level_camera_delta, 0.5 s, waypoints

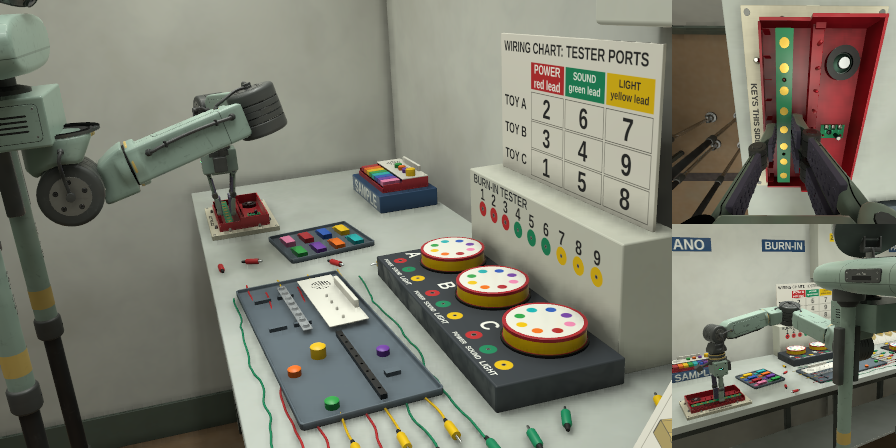R -314 478 1652, 0 100 0, 97 0 25, 17. Base. Camera 522, -3 31 95, 100 9 0

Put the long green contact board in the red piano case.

R500512500500500500493
